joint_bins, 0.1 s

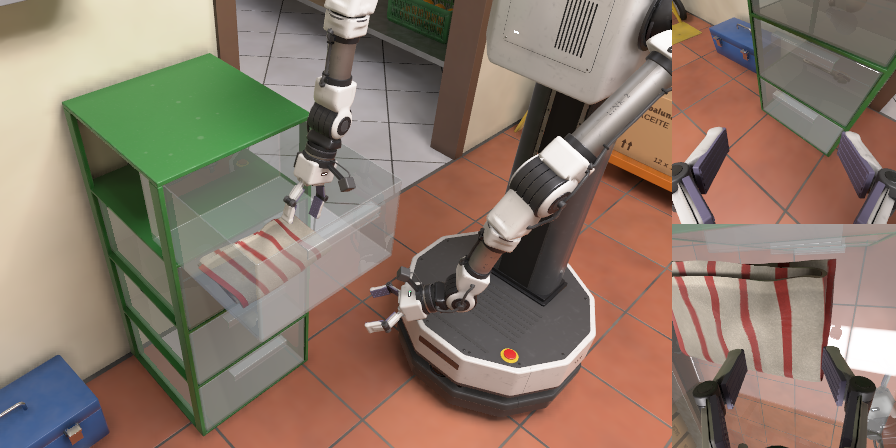R joints 108 -5 99 -1 12 95, 592 -217 742, 34 1 -94, -94 0 -34, 70. L joints 46 -15 36 -42 48 -1, 508 -74 498, 55 -70 -45, -79 -61 0, 96. Torso joints 657. Camera 1257 534 1580, -54 -53 -65, -72 69 4

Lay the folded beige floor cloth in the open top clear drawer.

124 128 127 130 131 126 186 128 128 128 128 128 128 255 128
